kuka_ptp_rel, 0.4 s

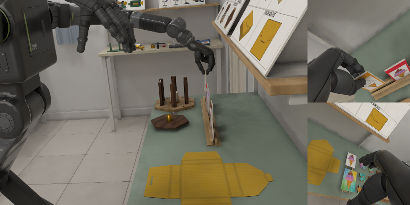R joints 81 77 -46 132 -104 102 -118, 360 -331 1162, 0 0 -100, 97 -26 0, 96, tips 15 -12 123, 21 106 124, 4 106 125, -13 107 122, -28 104 102. L joints 81 56 -94 75 69 -41 30, 610 386 923, 4 0 -100, -100 0 -4, 0, tips 15 -40 124, 24 -53 125, 6 -54 125, -10 -41 57, -22 -41 52. Torso joints 337. Camera 522 -1020 1259, -10 95 -31, 99 7 -9

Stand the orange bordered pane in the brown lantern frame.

R: PTP_REL {A1 0.09, A2 -0.08, A3 0.04, A4 -0.07, A5 0.05, A6 0.12, A7 -0.03}
L: PTP_REL {A1 6.96, A2 5.03, A3 0.01, A4 11.08, A5 -4.40, A6 -9.07, A7 9.51}
